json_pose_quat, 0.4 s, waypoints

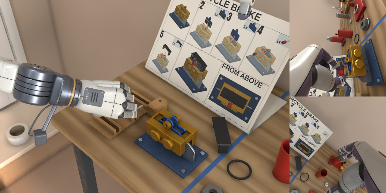R 622 -66 1319, 0 0 -100, 100 0 0, 96, tips 15 -12 123, 21 106 124, 4 106 125, -13 107 122, -28 104 102. L 528 155 1008, 71 2 -70, -25 94 -22, 3, tips 16 -33 125, 16 -58 126, 7 -44 67, -10 -41 59, -21 -40 54. Camera 131 -275 1554, 55 52 -65, 68 -74 -2
{"right": {"position": [0.622, -0.066, 1.319], "rotation": [0.000, -0.707, -0.707, 0.000], "gripper": 0.096, "thumb": [0.015, -0.012, 0.123], "index": [0.021, 0.106, 0.124], "middle": [0.004, 0.106, 0.125], "ring": [-0.013, 0.107, 0.122], "little": [-0.028, 0.104, 0.102]}, "left": {"position": [0.528, 0.155, 1.008], "rotation": [0.381, -0.159, 0.909, -0.054], "gripper": 0.003, "thumb": [0.016, -0.033, 0.125], "index": [0.016, -0.058, 0.126], "middle": [0.007, -0.044, 0.067], "ring": [-0.010, -0.041, 0.059], "little": [-0.021, -0.040, 0.054]}}

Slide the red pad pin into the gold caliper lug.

{"left": {"position": [0.504, 0.118, 0.985], "rotation": [0.492, 0.005, 0.870, -0.013], "gripper": 0.000, "thumb": [0.017, -0.040, 0.122], "index": [0.017, -0.052, 0.124], "middle": [0.006, -0.044, 0.066], "little": [-0.020, -0.040, 0.053]}}
